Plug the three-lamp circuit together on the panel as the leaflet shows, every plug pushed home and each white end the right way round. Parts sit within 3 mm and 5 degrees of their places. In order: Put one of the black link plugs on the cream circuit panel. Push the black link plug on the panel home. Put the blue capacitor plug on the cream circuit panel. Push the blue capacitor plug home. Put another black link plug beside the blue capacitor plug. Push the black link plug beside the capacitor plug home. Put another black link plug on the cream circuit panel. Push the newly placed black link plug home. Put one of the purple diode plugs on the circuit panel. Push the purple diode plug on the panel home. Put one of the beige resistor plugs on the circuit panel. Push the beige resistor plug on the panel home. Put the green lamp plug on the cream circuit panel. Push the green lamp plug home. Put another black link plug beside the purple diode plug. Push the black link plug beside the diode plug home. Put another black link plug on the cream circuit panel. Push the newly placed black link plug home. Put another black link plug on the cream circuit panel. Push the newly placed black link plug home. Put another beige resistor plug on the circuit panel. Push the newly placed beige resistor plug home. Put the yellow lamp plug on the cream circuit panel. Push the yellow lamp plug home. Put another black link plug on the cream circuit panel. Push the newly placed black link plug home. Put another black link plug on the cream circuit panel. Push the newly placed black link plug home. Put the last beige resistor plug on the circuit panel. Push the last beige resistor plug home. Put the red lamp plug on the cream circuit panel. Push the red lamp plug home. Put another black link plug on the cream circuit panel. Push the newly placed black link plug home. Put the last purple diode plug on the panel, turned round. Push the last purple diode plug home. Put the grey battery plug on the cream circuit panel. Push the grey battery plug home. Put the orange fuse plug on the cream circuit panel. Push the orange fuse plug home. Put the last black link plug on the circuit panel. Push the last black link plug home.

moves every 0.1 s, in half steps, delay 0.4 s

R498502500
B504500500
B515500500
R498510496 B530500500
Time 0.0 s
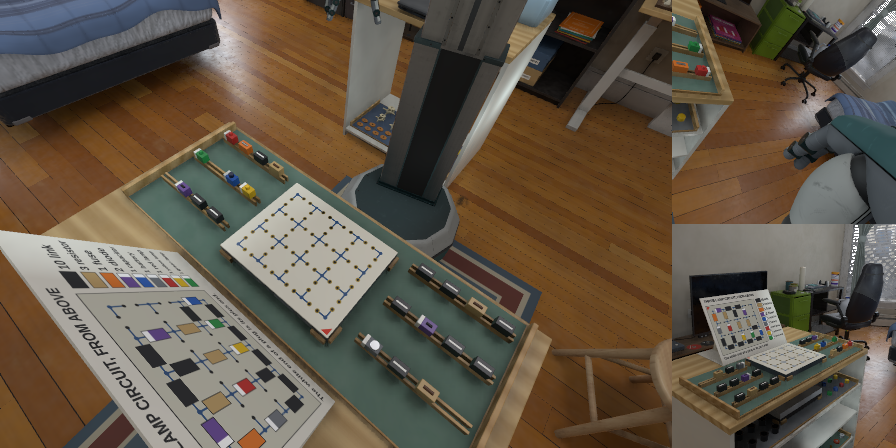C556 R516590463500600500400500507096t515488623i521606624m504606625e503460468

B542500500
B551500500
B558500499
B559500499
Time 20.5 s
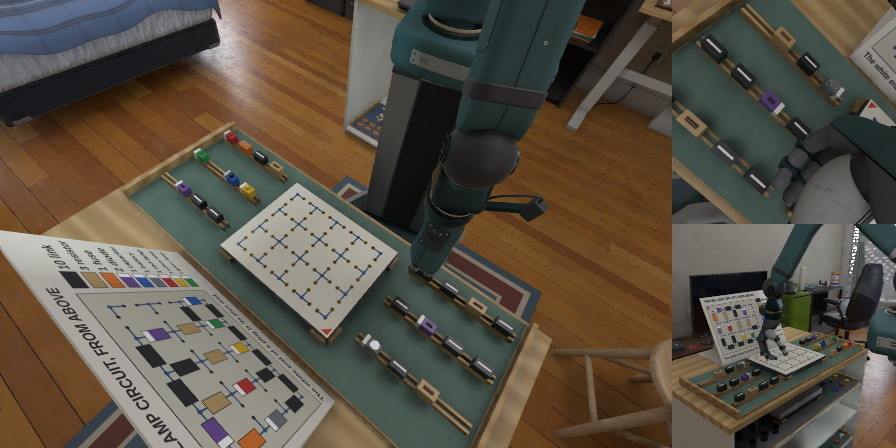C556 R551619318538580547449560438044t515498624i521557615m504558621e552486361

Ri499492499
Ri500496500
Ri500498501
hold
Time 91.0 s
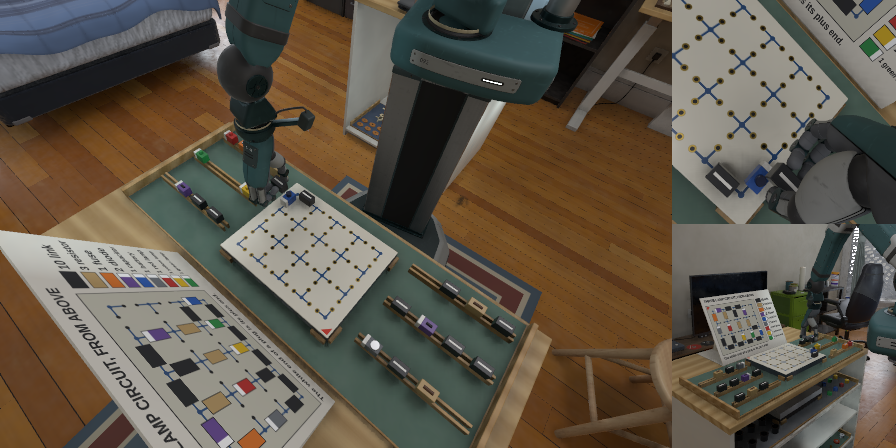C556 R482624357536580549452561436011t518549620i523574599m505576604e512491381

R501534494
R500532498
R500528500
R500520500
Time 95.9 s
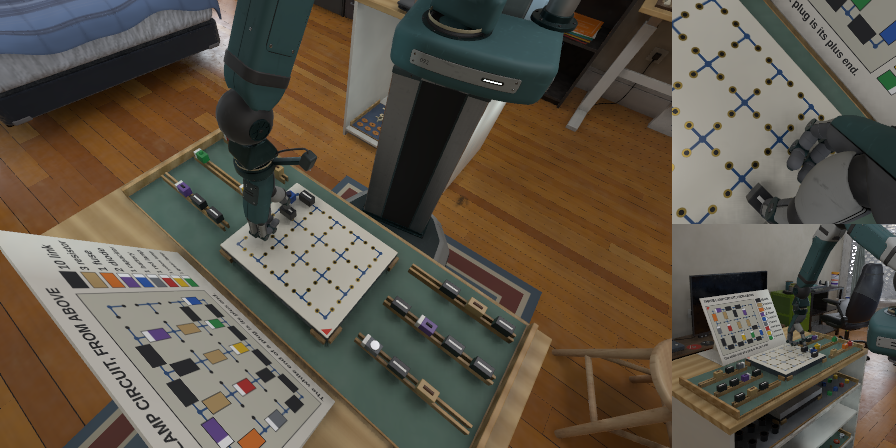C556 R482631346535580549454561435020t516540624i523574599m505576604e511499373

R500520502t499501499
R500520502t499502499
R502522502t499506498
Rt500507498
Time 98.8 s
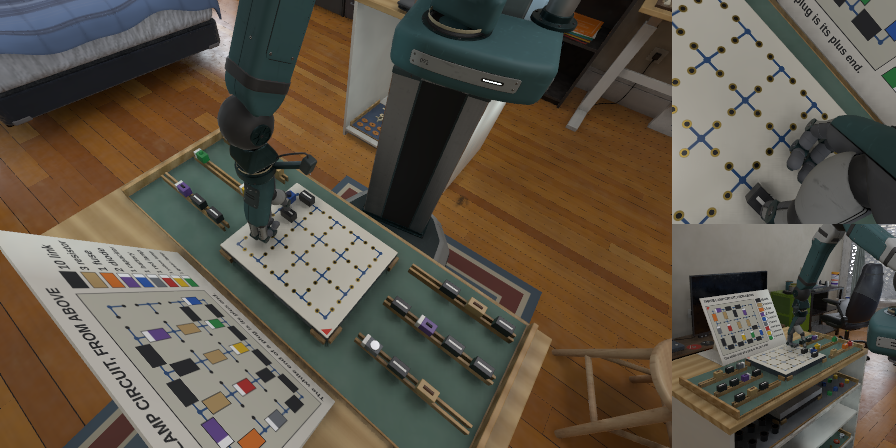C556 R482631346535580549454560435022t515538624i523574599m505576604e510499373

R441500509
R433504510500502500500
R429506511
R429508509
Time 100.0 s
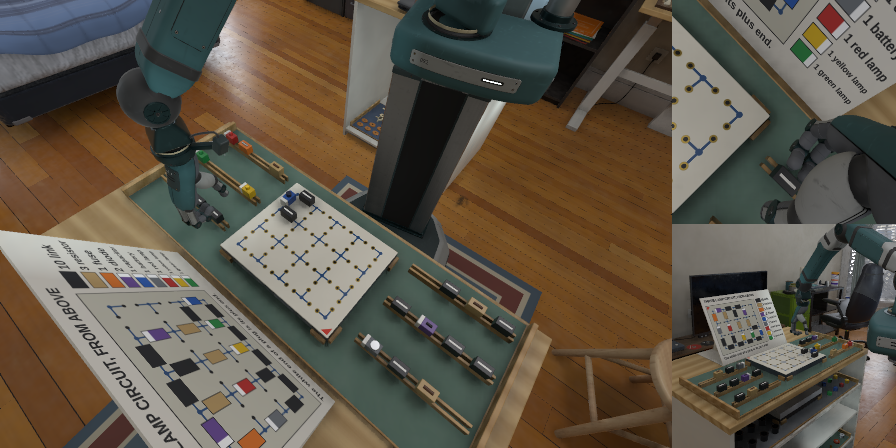C556 R447630350536579549453561436022t515538624i523574599m505576604e497513379

R500518500
R500512500
hold
hold
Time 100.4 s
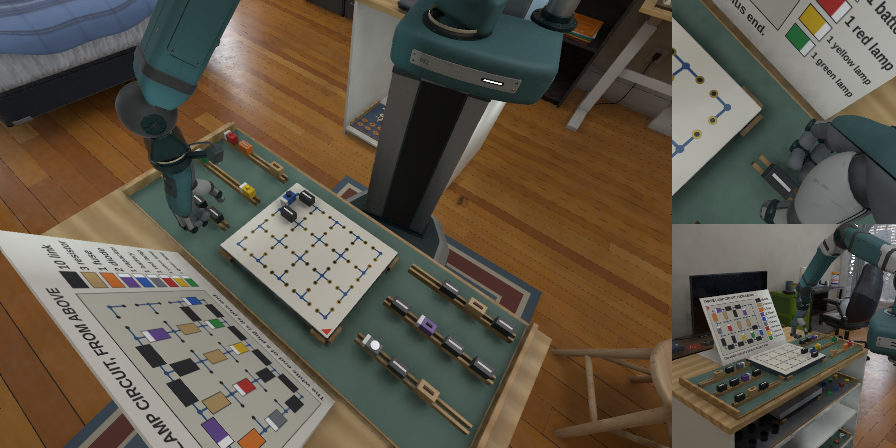C556 R447634350536579549453561436022t515538624i523574599m505576604e495517379

hold
R500510500
R500516500
R500520500
R500522500
R500522502
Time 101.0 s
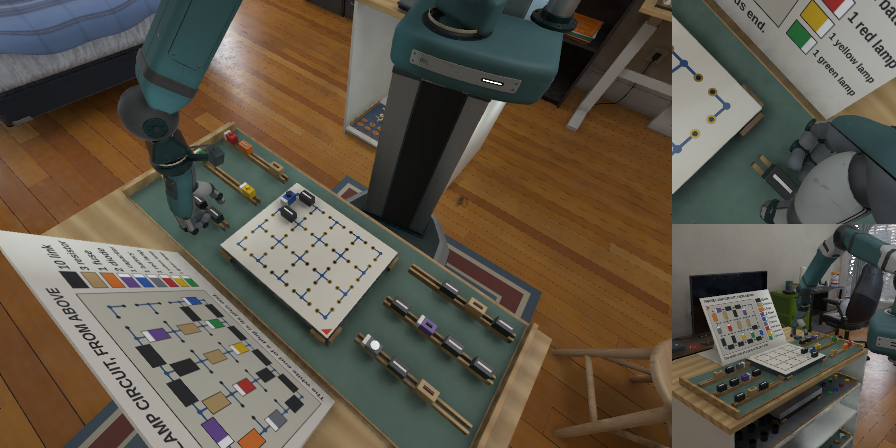C556 R447635350536580549452561436022t515538624i523574599m505576604e495518379

R500520502
R500518502
R502514502
R502510504
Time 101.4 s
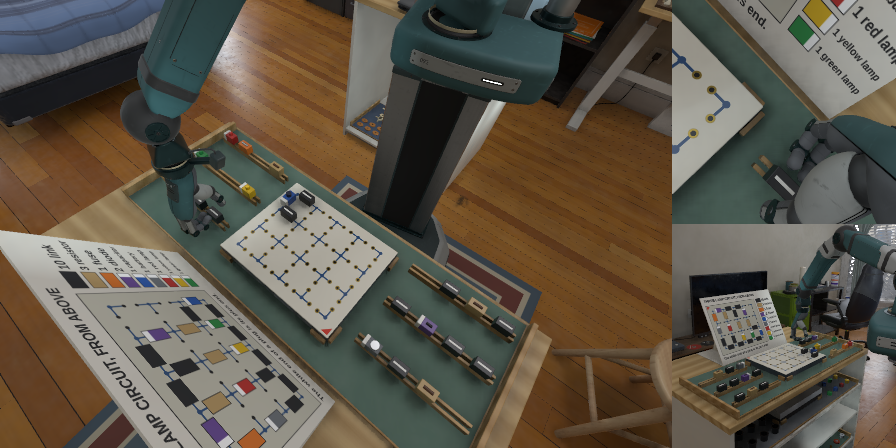C556 R447638350536580549453561436022t515538624i523574599m505576604e494520379

R502508504
hold
hold
Rt500508498
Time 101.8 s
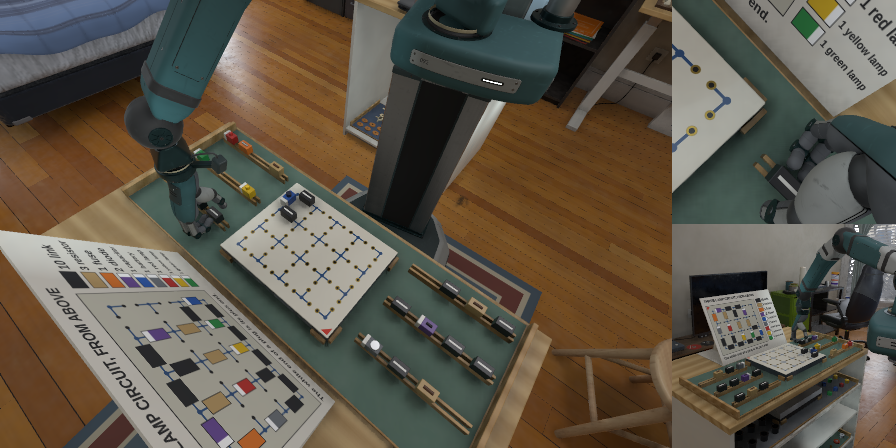C556 R447639351536579549453561436022t515538624i523574599m505576604e494520379

Rt501510497
Rt502510497
Rt502509496
Rt502508496
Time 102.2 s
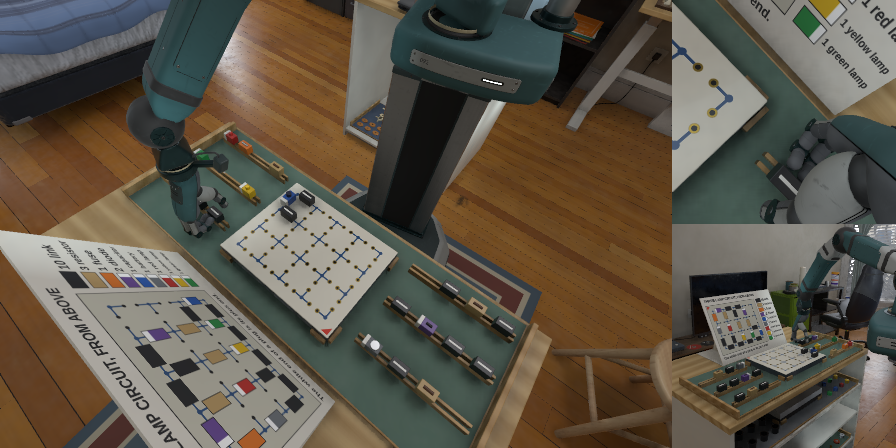C556 R447639351536580549452561436021t515540624i523574599m505576604e494520379

Rt502509496
Rt502509495
Rt503509495
hold
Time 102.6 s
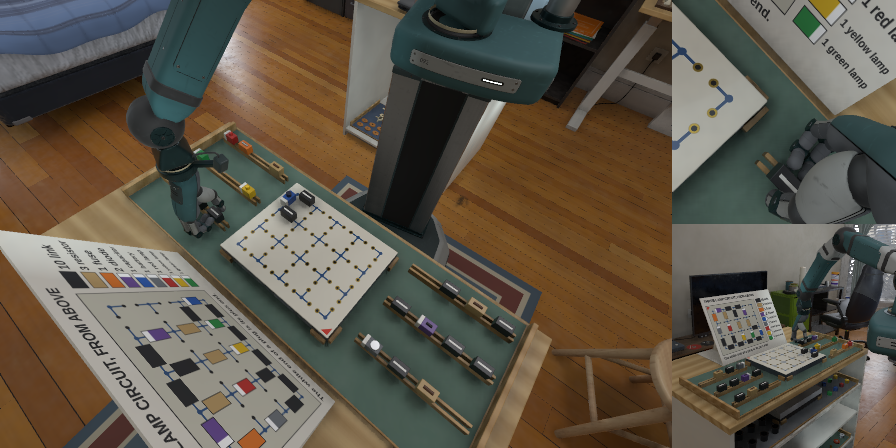C556 R447639351536580549452561436011t517549621i523575599m505577604e494520379

Rm500498500
hold
hold
R502508500
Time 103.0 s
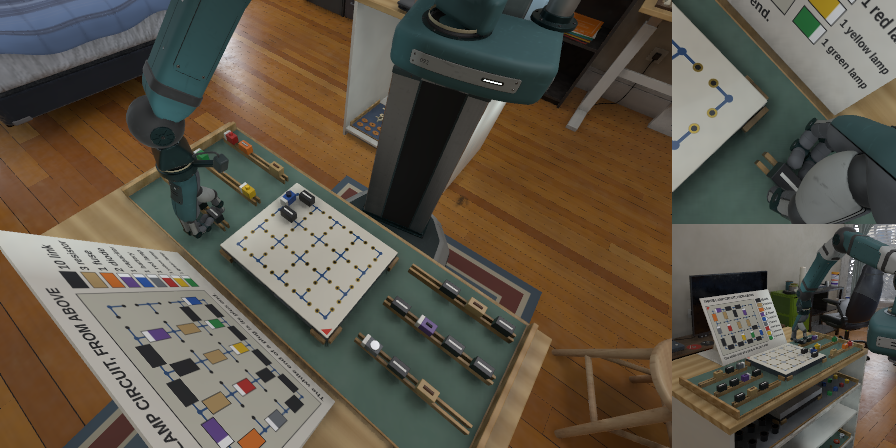C556 R447639351536580549452561436011t518550620i523575599m505578604e494520379

R502506500
R500504500
R500500500
R500496500
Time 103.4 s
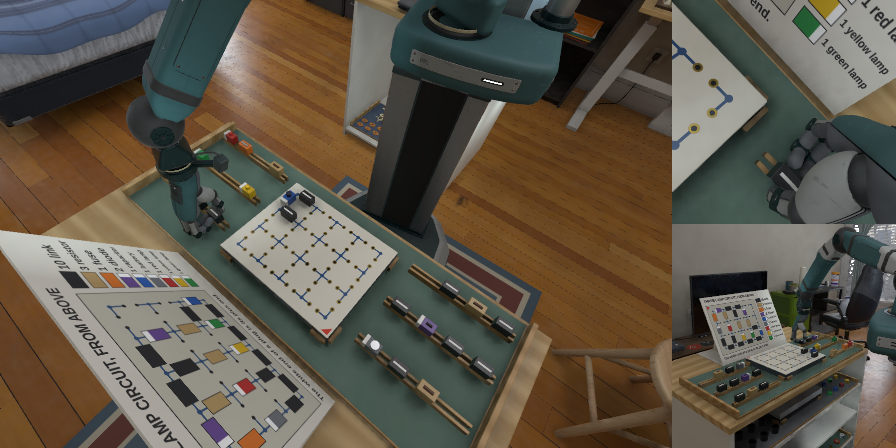C556 R447639351536580549452561436011t518550620i523575599m505577604e494520379

R500492500
R500488502
R500484502
R504480500
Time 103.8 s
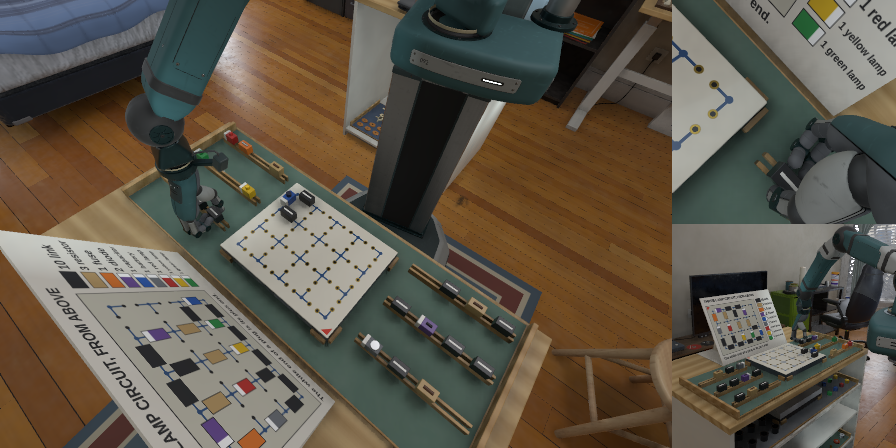C556 R447638351536580549452561436011t518550620i523576599m505577604e494519379

R510478499
R520480501
R532480502
R547482502
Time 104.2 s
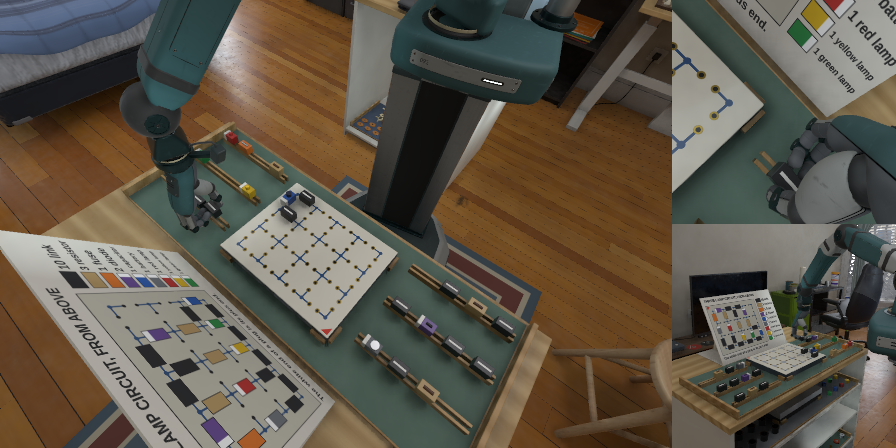C556 R448632351536580549452560436011t518550620i523576599m505577604e496515380

R557484501
R563490502
R567496502500498500500
R571500503
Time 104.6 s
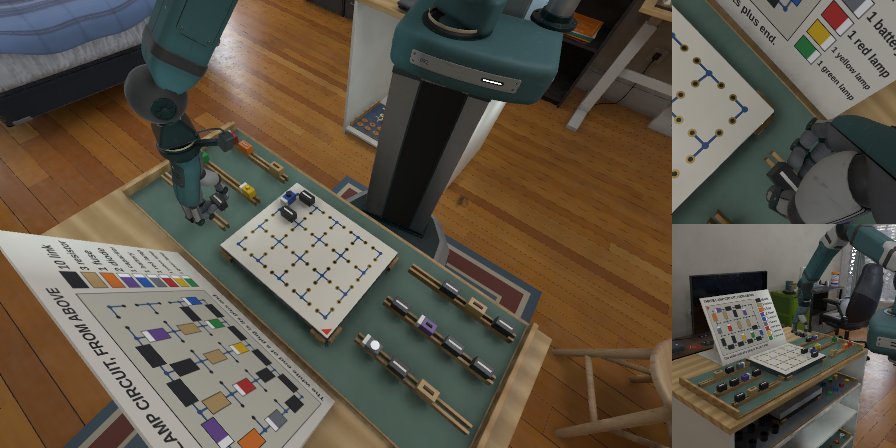C556 R456626351536580549452560436011t518550620i523576599m505577604e500506380

R571502503
R573506503
R577508500
R575506501502498498500
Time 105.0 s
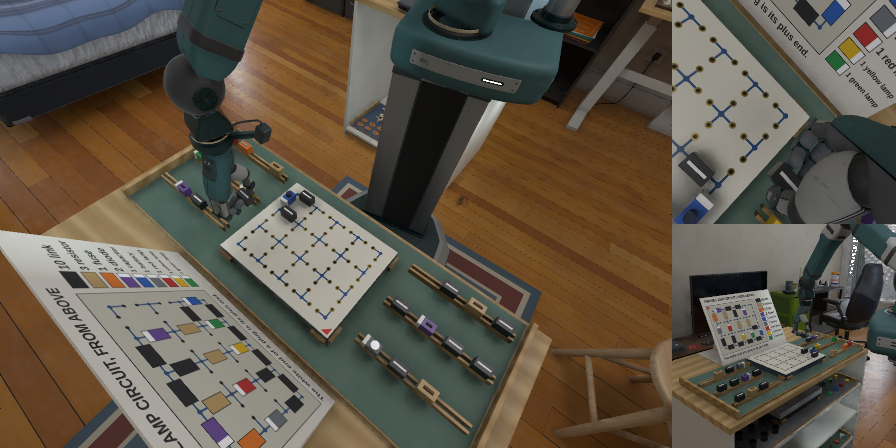C556 R469624352535580549453560435011t518551620i523576599m505577604e507497380

R573506501
R569508501
R565508504500500500500
R557510503
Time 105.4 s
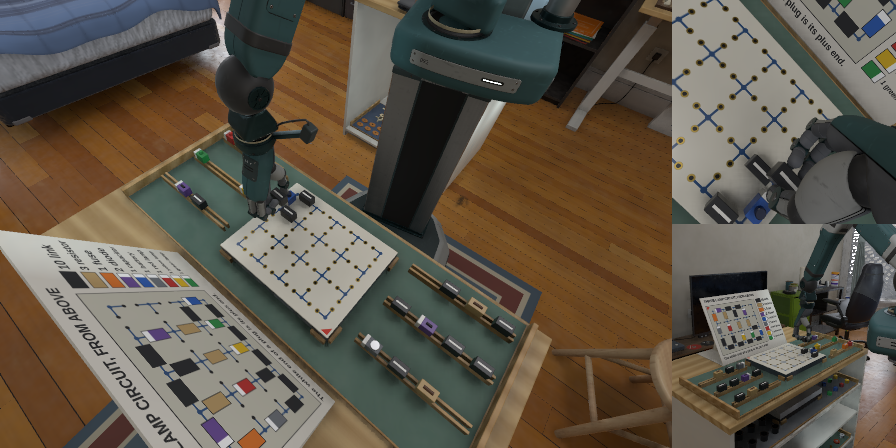C556 R488623352535580549454561435011t519551620i523576599m505577604e514491379

R547514502
R534520500500498500500
R522524499
R512530500
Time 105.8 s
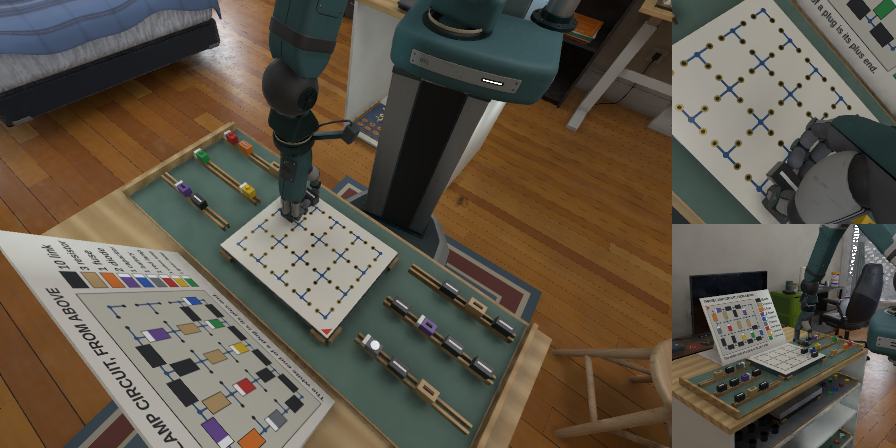C556 R501623353535580549454560435011t519551620i523576599m505577604e521487377

R504536500
R500534500
R500530500
R500522500
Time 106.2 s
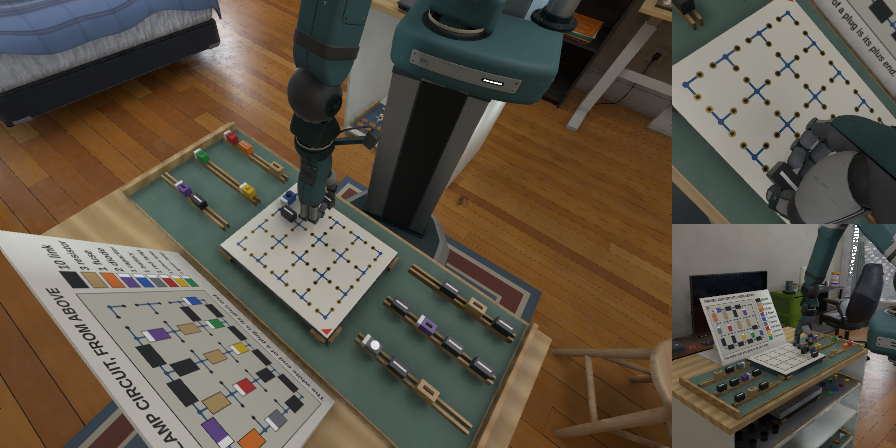C556 R506628353534580550454560435011t519551620i523576599m505577604e522488375

hold
R500508500
hold
hold
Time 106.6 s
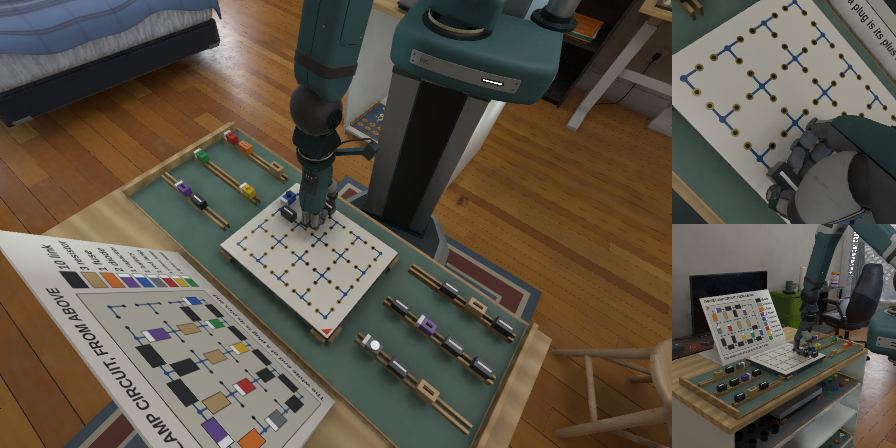C556 R506632353534580550454561435011t519551620i523576599m505577604e520492372

hold
R498508500500498500500
R498510500
R498512500500498500500
R498514500500498500500
R500514500
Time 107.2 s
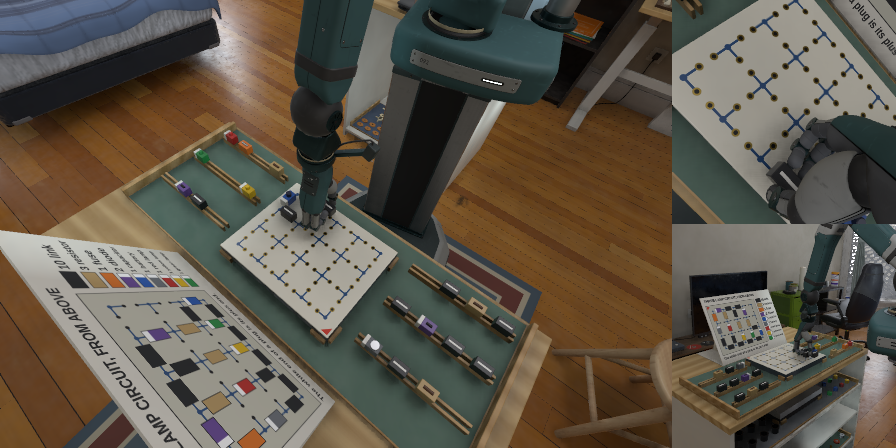C556 R506632353534580550455560434011t519551620i523576599m505577604e520492372

R500514500
R500514502
R500514502
R500514502
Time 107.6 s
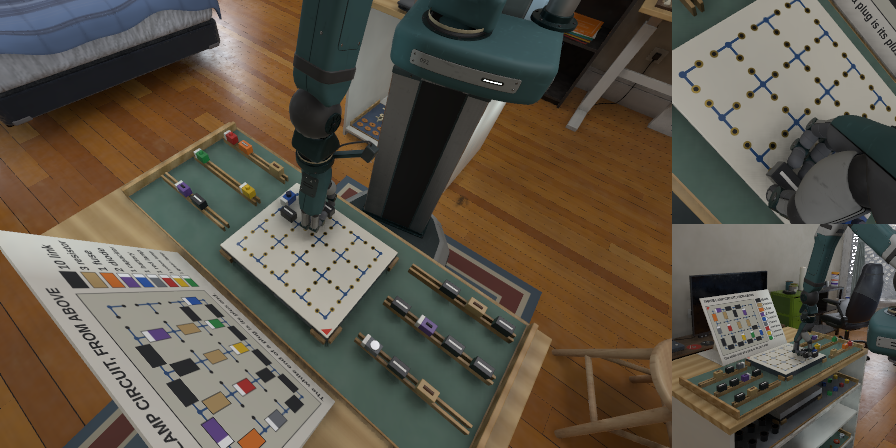C556 R505633353534580550455560434011t519551620i523576599m505577604e519492372

hold
hold
hold
Rt497490504i500499500m500499500
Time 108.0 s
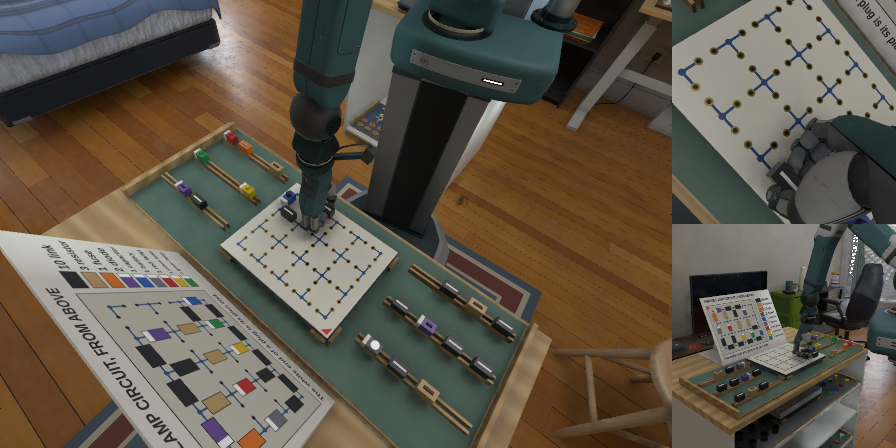C556 R505634353533580550455560434011t519551620i523576599m505577604e519493371

Ri500499500
Rt496490503i500501500m500501500
Rt498495502i500501500m500501500
Rt500501500
Rt501504499
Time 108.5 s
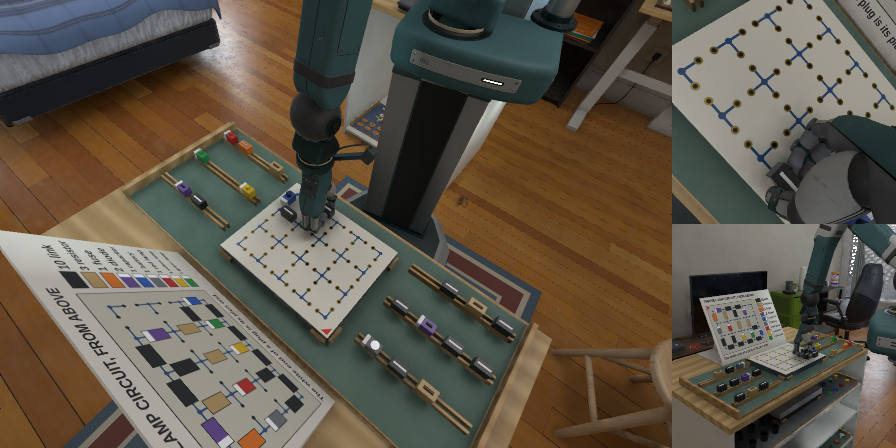C556 R505634353533580550455560434016t517545622i523575599m505576604e518493371

hold
Rt501503499
hold
Rt500502500
hold
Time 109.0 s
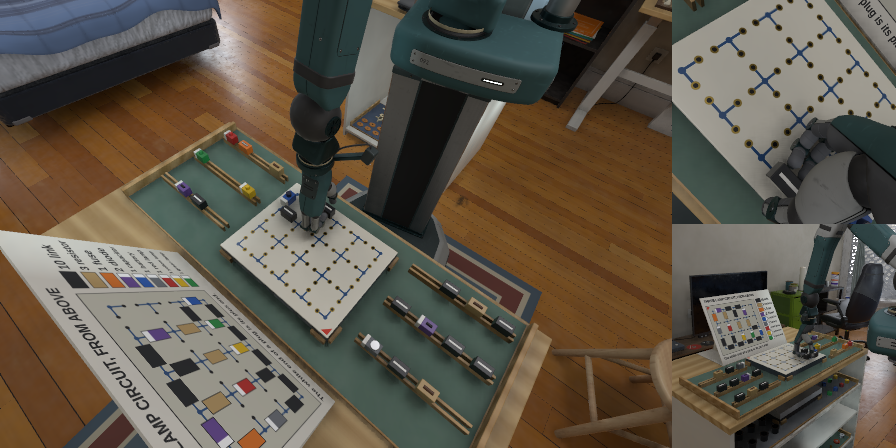C556 R505634353534580550455560434019t516543623i523576599m505577604e518494371

hold
R500506500
R500504500
R500498500t500499500
R500492498
R500490496
R497492494
